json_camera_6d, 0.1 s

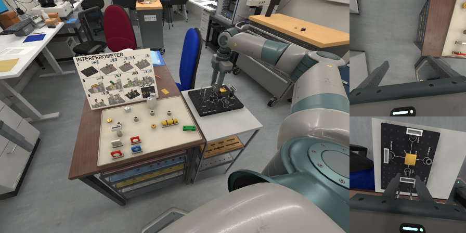R 238 -175 799, 0 67 74, 26 71 -65, 48. L -542 126 424, 0 67 74, 87 -37 34, 128. Camera 1337, 0 -67 -74
{"right": {"position": [0.238, -0.175, 0.799], "rotation": [0.964, -0.195, 0.179, 0.265, 0.714, -0.648], "gripper": 0.048}, "left": {"position": [-0.542, 0.126, 0.424], "rotation": [-0.499, -0.643, 0.581, 0.866, -0.369, 0.337], "gripper": 0.128}}

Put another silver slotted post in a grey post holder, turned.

{"right": {"position": [0.236, -0.175, 0.798], "rotation": [0.964, -0.195, 0.179, 0.265, 0.714, -0.648], "gripper": 0.037}, "left": {"position": [-0.541, 0.126, 0.424], "rotation": [-0.499, -0.643, 0.581, 0.866, -0.369, 0.336], "gripper": 0.128}}
